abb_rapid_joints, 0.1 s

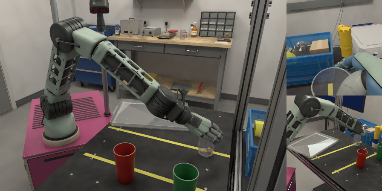R joints -18 31 19 94 69 21 -34, 841 440 103, -28 66 -70, 92 38 -1, 81, tips 13 -8 104, 18 86 105, 3 87 105, -10 87 102, -24 86 87. Camera 1380 -32 528, -85 34 -39, 37 93 0
MoveAbsJ [-18.2,30.8,19.4,94.2,68.6,20.7,-34.2], vmax, fine, tool0;
g_MoveTo 80.6;
Set_thumb [12.7,-8.1,103.9];
Set_index [17.7,86.2,105.1];
Set_middle [3.3,87.3,105.3];
Set_ring [-10.5,87.3,102.3];
Set_little [-23.7,86.2,86.7];

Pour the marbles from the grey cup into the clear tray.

MoveAbsJ [-18.1,30.8,19.6,94.3,68.8,20.4,-34.4], vmax, fine, tool0;
g_MoveTo 61.1;
Set_thumb [12.6,3.4,104.4];
Set_index [17.7,73.7,105.6];
Set_middle [3.3,74.8,105.3];
Set_ring [-10.5,75.4,102.3];
Set_little [-23.2,77.3,90.4];
